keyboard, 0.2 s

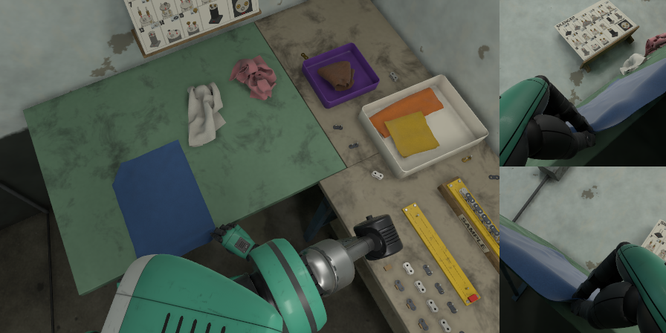R -116 1216 279, -64 64 43, -53 -76 36, 0, tips 13 40 125, 17 51 125, 6 45 63, -10 43 56, -22 42 51. L -324 1216 176, 5 64 76, -4 77 -64, 0, tips 15 -41 125, 17 -51 126, 6 -45 63, -10 -43 56, -22 -41 51. Base. Camera 2042, 0 92 39, 100 0 0

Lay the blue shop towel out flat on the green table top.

-
